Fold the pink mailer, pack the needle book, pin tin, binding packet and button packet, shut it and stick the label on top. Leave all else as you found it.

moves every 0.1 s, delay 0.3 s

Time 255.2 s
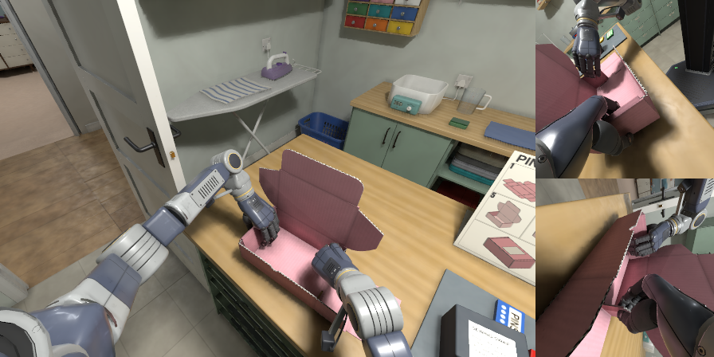C540 R543646334544577547431496572000t515539623i521550624m504553625r488557620l473552610e558638225 L494653362498600501419497559025t515466624i521426625m504425626r488425621l473419610e439603315 E514540

Lt500518500i500494500r500502500l500500499
Lt500508501i500501500m500499500l500503500
Lt500501501i500505500r500502500l500505500
Li500507500m500501500r500502500l500504500
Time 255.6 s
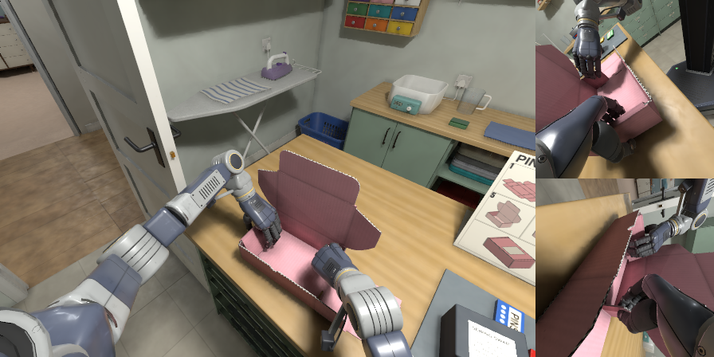C540 R543646334544577547431496572000t515539623i521550624m504553624r488557620l473552610e558638225 L494653362498600501419498559049t515482624i521416625m504419625r488421621l473416610e439603315 E514540

Lm500503500l500503500
Lm500505500
Rt507519492i499487493m501493496r500499500
R500503499t502506498i500496498m500498499 Li500502500
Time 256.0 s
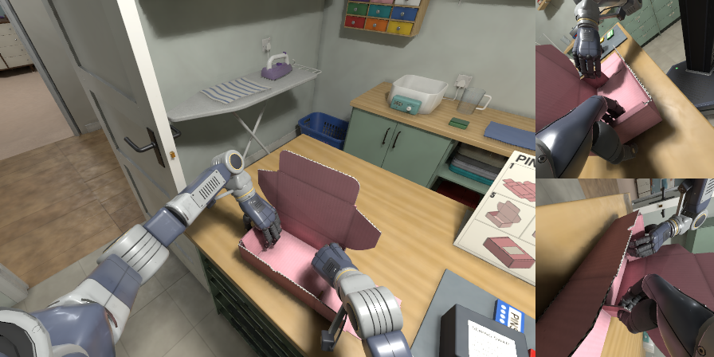C540 R543646334544577547431496572000t514539623i521550624m504553624r488557620l473552610e558638225 L494653362498600501419498559047t515483624i521422625m504420625r488423622l473421609e439603315 E514540

R500501498t500499500i500501500m500501500r500501500l500501500 Li500502500
R498497496t500498500i500502500m500502500r500503500l500503500
R494490493t501500500i500501500m500501500r500502500l500502500
R489480488t501499500i500501500m500502500r500502500l500502500 Lr500499500
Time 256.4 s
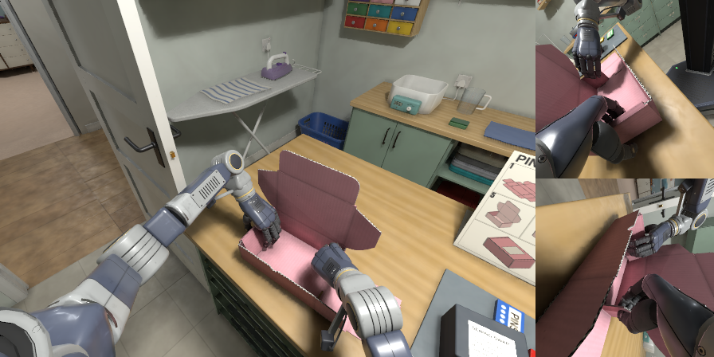C540 R543646334544577546431496572000t514538623i521551624m504554625r488557620l473552610e558638225 L494653362498600501419498559044t515483625i521423625m504423625r488424622l473421609e439603315 E514540

R487475484500501501500t501495500i500507500m500506500r500506500l500506500
R490479487499505503500t501484500i500517501m500513500r500514501l500516500 Li500499500
R494486493498510506500t500493501i500509501m500506501r500507501l500506499 Lm500501501
R497491498497513508500t500490501i500512501m500510501r500511501l499514500
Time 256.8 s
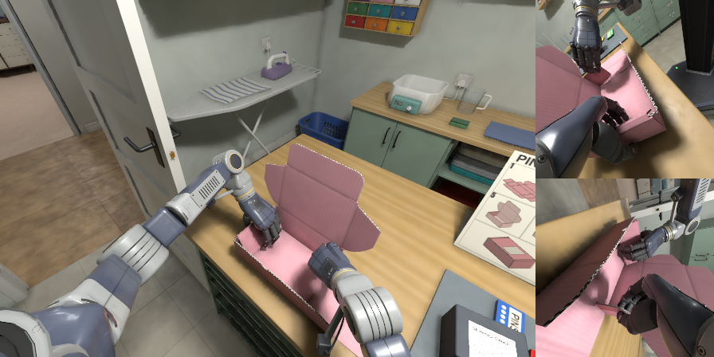C540 R539639329543578546431495573005t515535623i521554624m504557625r488560620l473556610e558638226 L494653362498600501419498559044t515483625i521425625m504424625r488423622l473421609e439603314 E514540

R498493499497514509500t500496501i500505501m500505501r500506501l500508500
R499494499497514510500t500488500i500513500m500513500r500513501l499516500
R500494499497514510500t500498500i500503500m500503500r500502500l500503499
R499494499496514509500t500492500i500509500m500509500r500508500l500509499
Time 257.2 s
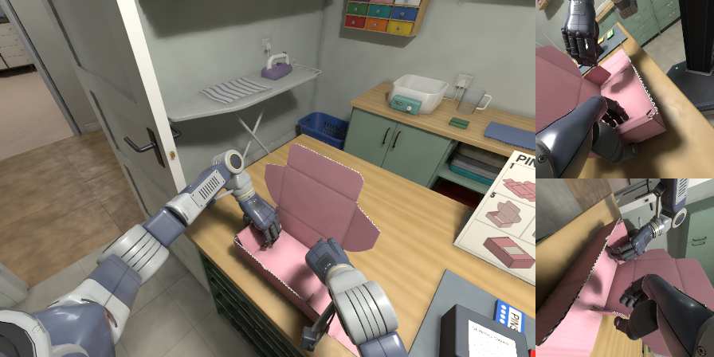C540 R537634327541585533449491585032t515523624i521570625m504570626r488575621l472572610e561638234 L494653362498600501419498559044t515483625i521424625m504424626r488423622l473421609e439603314 E514540

R499494499496514509500t500498500i500503500m500503500r500502500l500503500 Lm501500499
R500494499497514509500t500490500i500511500m500510500r500510500l501509500
R500495498497514510500t500497500i500503500m500502500r500501500l500502500e504495518
R499495498497514510500t500491500i500509500m500509500r500507500l501506500
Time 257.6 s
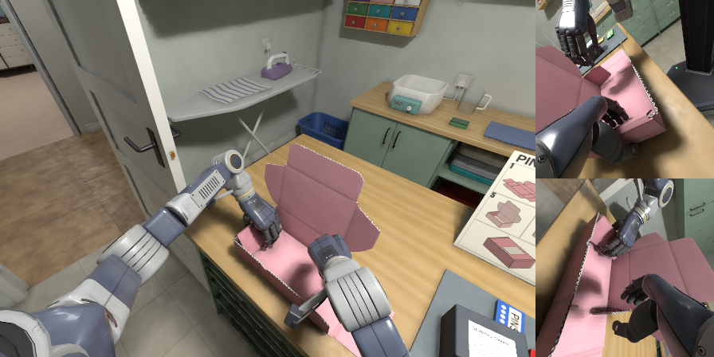C540 R536632327535591522467490594047t515516624i521578625m504578626r487582622l472581609e563636242 L494653362498600501419498559044t515483625i521424625m504424626r488423622l473421609e439603314 E514540

R500494498497514509500t500497500i500503500m500503500r500501500l500504500
R500494498497514509500t500492500i500508500m500508500r500506500l500508499 Lm499501500
R500495499498514509500t500496500i500503500m500503500r500502500l500501500
R499497499500514507500t500492500i500507500m500507500r500506500l500506498
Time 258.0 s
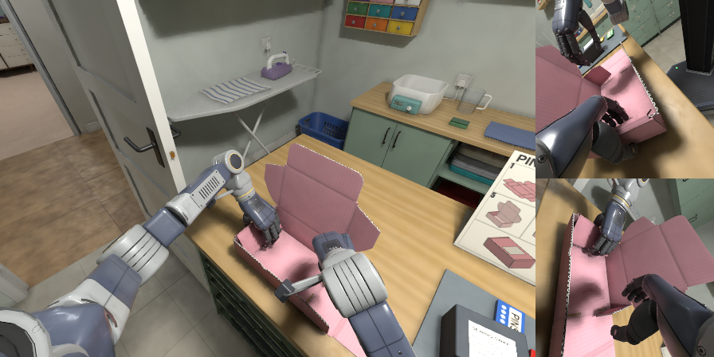C540 R536630326524596511490491599062t515508625i521586626m504586626r487588622l473588609e564634250 L494653362498600501419498559044t515483625i521424625m505423625r488423622l473421609e439603314 E514540

R499499498502515505500t500495500i500504500
R499499497503516505500t500493500i500506500m500507500r500507500l499507497
R499499498504516505500i500504500
R499499498504516505500t500494500i500506500m500506500r500506500l499505498
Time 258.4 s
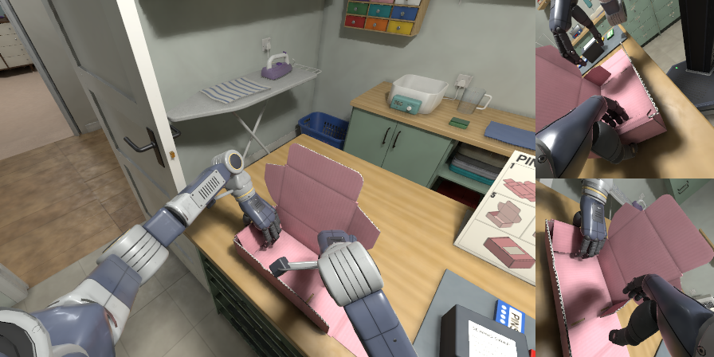C540 R535629326515599506514492599076t515501625i521593626m504592626r487593622l473594608e562633253 L494653362498600501419498559044t515483625i521424625m504424625r488423622l473421609e439603314 E514540

R498500497504516505500t500495500i500505500m500505500r500505500l500505498
R498500498504516504500t500495500i500505500m501506500r500505500l500506497
R498500498503516504500t501495499i500504499m501505499r500505500l500505497
R499499498503515505500i500504499m500505499r500504500
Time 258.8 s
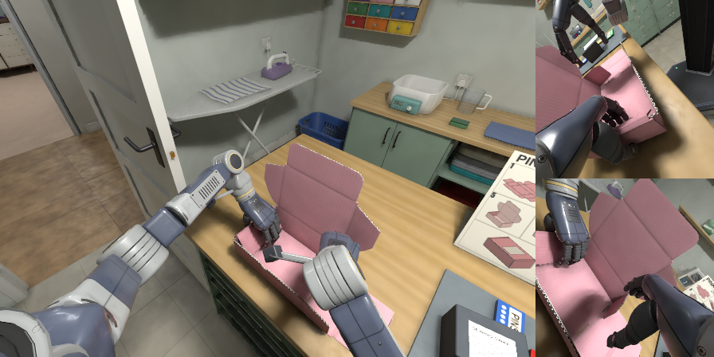C540 R534629325509599509539488591090t515494625i521600626m503599626r487600622l472598606e560633253 L494653362498600501419498559044t515483625i521424625m504424625r488423622l473421609e439603314 E514540

R499499497503514504500t500496499i500504499m500504500r500504499l499503498
R499500497503511503500
R499500498502507502500l500500501
R500500499501504501500r500501500
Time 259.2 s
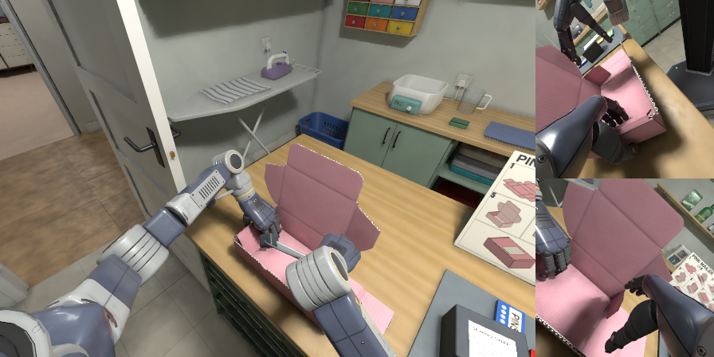C540 R533629325505599513560487579096t515489623i521605624m504605625r487605622l472603603e558632255 L494653362498600501419498559044t515483625i521424625m504424625r488423622l473421609e439603314 E514540

R500499499500501501500l501500500
Rl500501499
hold
Rl499502499
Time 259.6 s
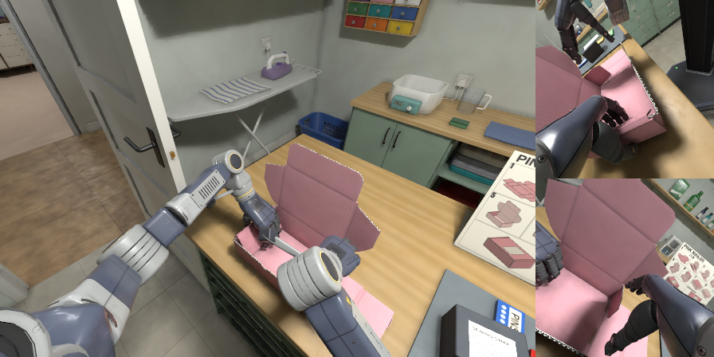C540 R533629325503599514566487574096t515487623i521605624m504606626r487607621l472602603e557632256 L494653362498600501419498559044t515483625i521424625m504424625r488423622l473421609e439603314 E514540

Rt500497499i500506498m500502499 Lm500502500
Rt500489495i500513494m500509495r500505497l499505497
Rt500482489i500521487m500516490r500512493l499509494
Rt501481486i500518486m500516488r500520486l498516487
Rt503486488i500512489m500515488r501515489l498517484 Lm501501500
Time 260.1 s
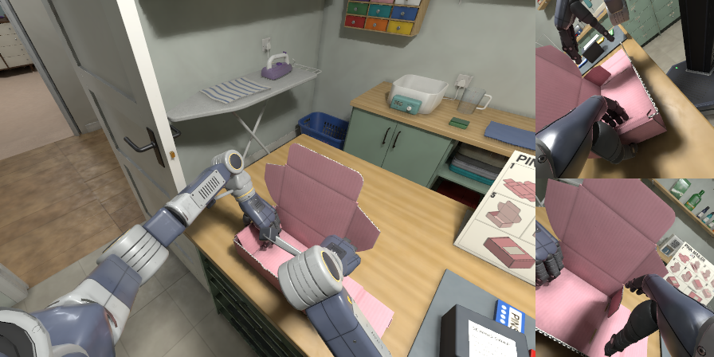C540 R533629325503599514565487575096t515484622i521611622m504609624r487608621l472604602e557632256 L494653362498600501419498559044t515483625i521424625m504424625r488423622l473421609e439603314 E514540

Rt501493492i500506493m500510491
Rt499497497m500506495r500506495l499506493
Rt498499499
R499502499500501499500t499504504i500496504m500496504r500499501l500501500 Lm499500500
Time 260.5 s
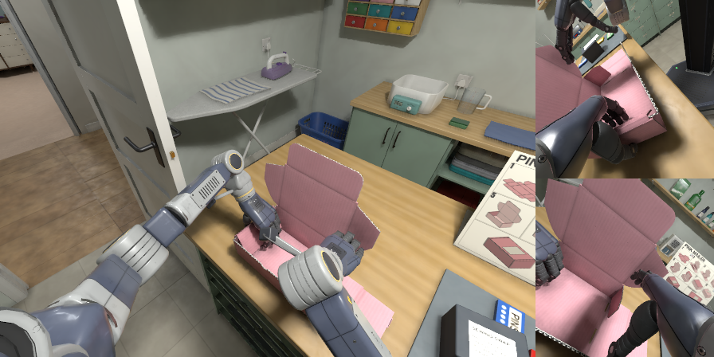C540 R533629325503599514565487575096t517464607i521629608m504628610r488626608l471621589e557632256 L494653362498600501419498559044t515483625i521424625m505424625r488423622l473421609e439603314 E514540

R495510499500504498500t500503503i500498502m500499501r500497503
R491517500500507497500t500510506i500495503m500497501r500495505l501497503
R490520500500508497500t500504503i500495504m500495504r500495504l501498503
R490518500501508497500t500502503m500496504r500495504
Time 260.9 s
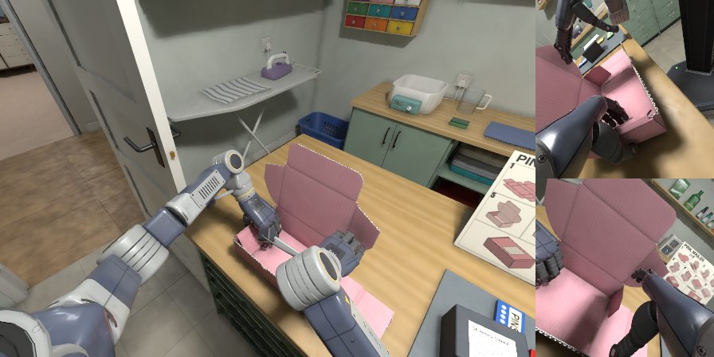C540 R531632325506599514568486572096t515467609i521627609m504628610r488627608l470622587e556632256 L494653362498600501419498559044t515483625i521424625m504424625r488423622l473421609e439603314 E514540

R494511499t500499501m500497504r500497502l501497503
R499503499500501500500t500501501i500497502m500497503
Rt500502501i500499500m500499500
R501499499t500508504i500494503m500496501
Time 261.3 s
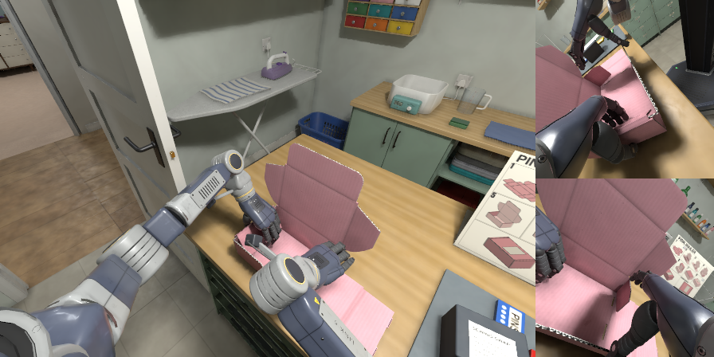C540 R528638325510598514574483565096t515470613i521622613m504624614r488622612l472618591e554632256 L494653362498600501419498559044t515483625i521424625m504424625r488423622l473421609e439603314 E514540

Rt500501501i500500501m500499501
R500502499t500504502i500498502m500497502
R499505499t500495497i500502499m500501500r500497502l499501499 Lm501500499
R499506499t500498499r499500500l499502498
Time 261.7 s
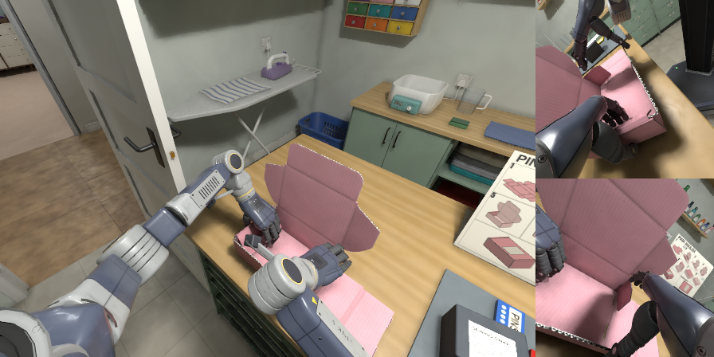C540 R528638325510599513574484565096t515475615i521619615m504621615r488622612l472616594e554632256 L494653362498600501419498559044t515483625i521424625m504424625r488423622l473421609e439603314 E514540

R500505499
R500504498r500501499
R500504498 Lm500501500
R499504497
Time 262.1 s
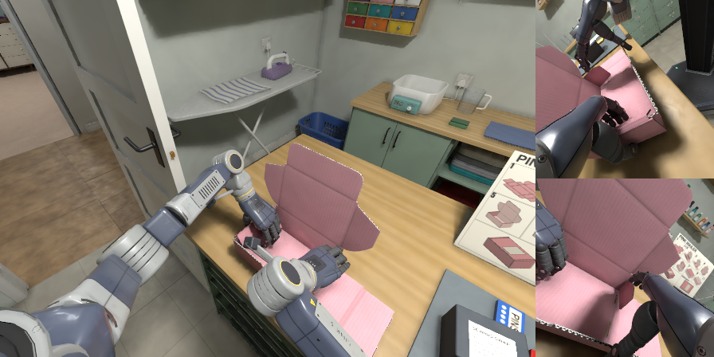C540 R527640325510599513574484565096t515473614i521620615m504621616r487621612l472615594e554633255 L494653362498600501419498559044t515483625i521424625m505423625r488423622l473421609e439603314 E514540

R499504497 Lm499501501
R499505497m500498501
hold
R502499500m500496502
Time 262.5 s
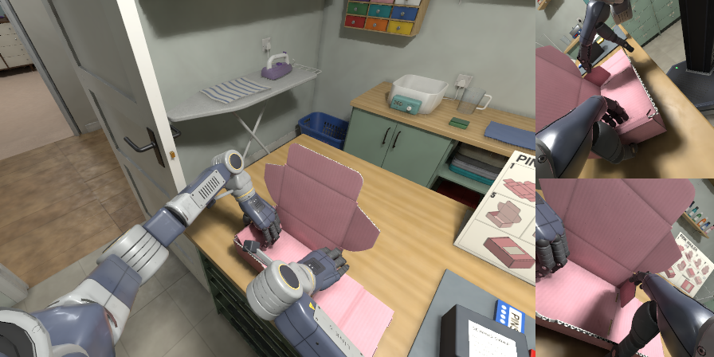C540 R527642325510598514574483565096t515473614i521620614m504623614r488621612l472615594e554633254 L494653362498600501419498559044t515483625i521424625m504423625r488423622l473421609e439603314 E514540

R502498501m500496503
Rm500497502
hold
Rm501497502
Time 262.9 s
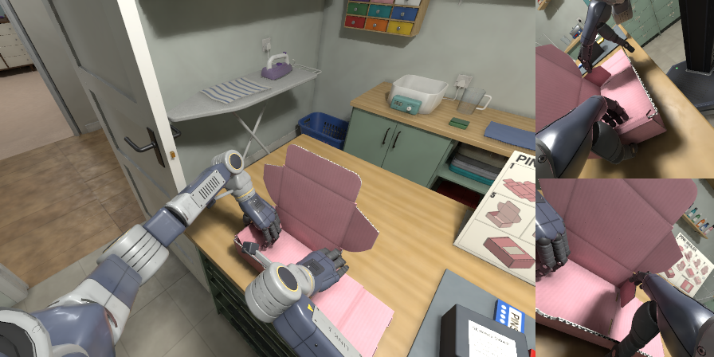C540 R527642325511598514574483565096t515473614i521621614m504622615r488621612l472616594e554633254 L494653362498600501419498559044t515483625i521424625m504424626r488423622l473421609e439603314 E514540

hold
R501501499t500503502i500501500m501498501r500497503l500499501 Lm500501499
R501502499t500505503i500499501
R502503499t500509504i500496502m500497501r500495504l500497502
Rt500506502i500497501 Lm501501500
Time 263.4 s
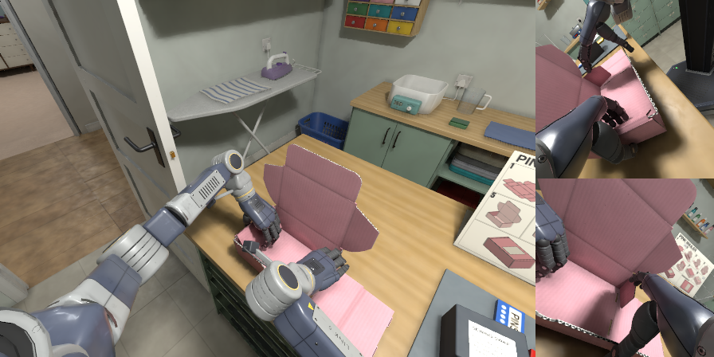C540 R527642325511598514574483565096t515473615i521621614m504621616r488621613l472615594e554633254 L494653362498600501419498559044t515483625i521424625m504424626r488423622l473421609e439603314 E514540

hold
hold
R502502500 Lm500501500
R503502500t500501501i500499501r500499500l500500501
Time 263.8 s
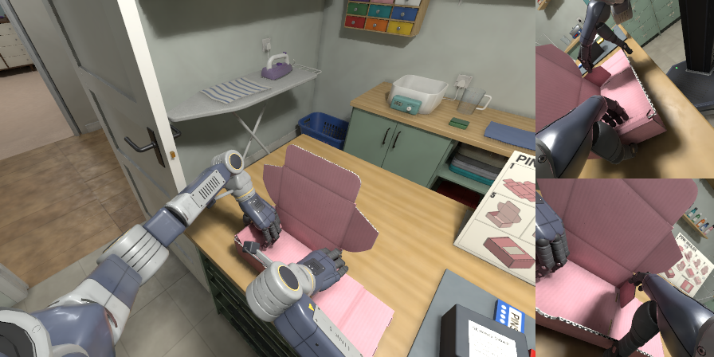C540 R527642325511598514574483565096t516479617i521618616m504621616r488616616l472612596e554633254 L494653362498600501419498559044t515483625i521424625m504424625r488423622l473421609e440603315 E514540

Rt500501501
Rm501497502r500499501l500499501
Rt500502501i500499501r500499501
Rm501496502l500499501
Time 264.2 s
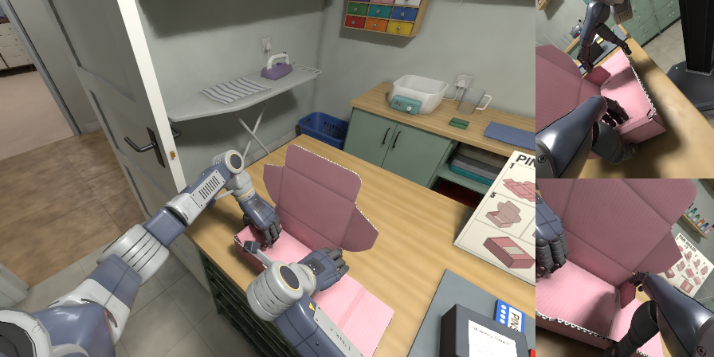C540 R528642325511598514574482565096t515480618i521617616m503621616r488615617l472613596e555633254 L494653362498600501419498559044t515483625i521424625m504424625r488423622l473421609e439603315 E514540

Rt500503501i500499501
Rm500496502r500499500l500499501 Lm499501500
hold
Ri500499500r500499501l500499501 Lt499499499
Rt501502501m501496502
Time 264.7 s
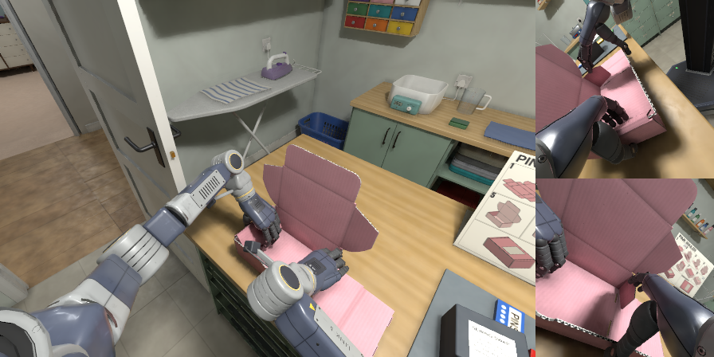C540 R528642325511598514574482565096t515481618i521616617m504620616r488614618l472611597e555633254 L494653362498600501419498559044t515483625i521424625m504424625r488423622l473421609e439603315 E514540

hold
hold
Lm501500500
Rm500497502 Lt500499500
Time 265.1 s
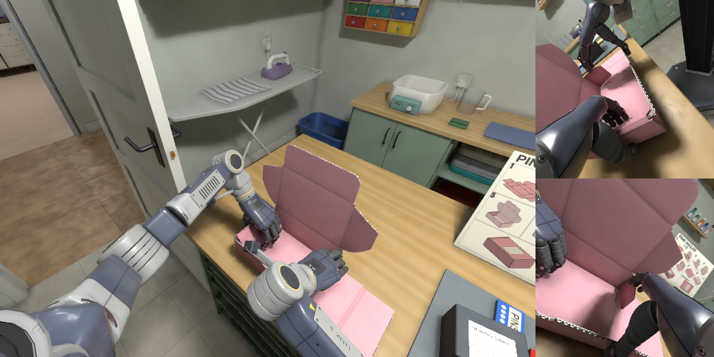C540 R528642325511598514574482565096t515482619i521615618m504619617r488613618l472610598e555633254 L494653362498600501419498559044t514483624i521424625m503424625r488423622l473421609e440603315 E514540

hold
Lt501499501
Ri500499501
hold
Rm501497502r500499500
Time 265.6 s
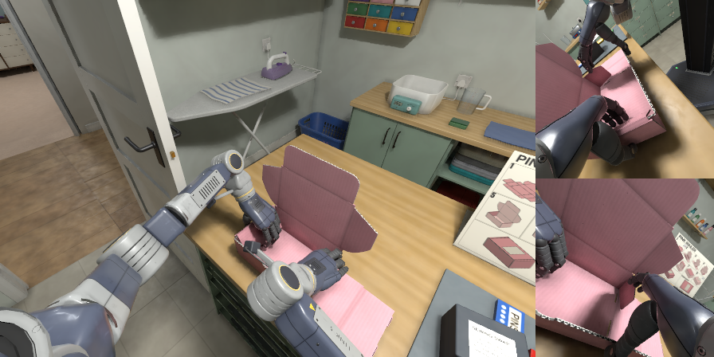C540 R528642325511598514574482565096t515482619i521615618m503618617r488613619l472610598e555633254 L494653362498600501419498559044t515483624i521424625m504424625r488423622l473421609e440603315 E514540

R501503500499500501500t500502501l500499501
R501506499502500499500
R500509499504500496500
R500510498505500495500i500499500m501496502
R500510498505500495500 Lm499501500
R501510499505500495500t500502501r500499501
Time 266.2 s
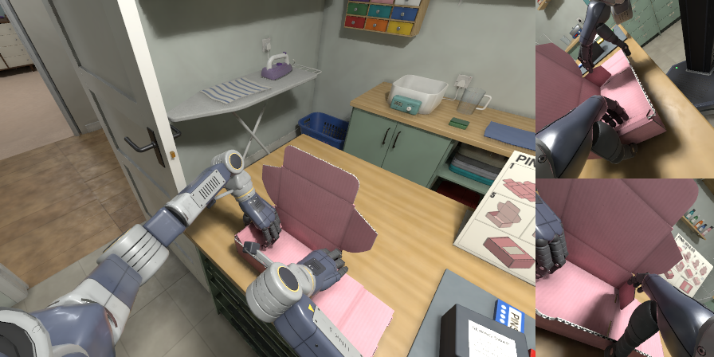C540 R528642325514597518573478564096t515483619i521614618m503618618r488612619l472609599e555634252 L494653362498600501419498559044t515483625i521424625m504424625r488423622l473421609e440603315 E514540

R501509499505500496500 Lt501499499
R501507499503500498500 Lm500501500
hold
hold
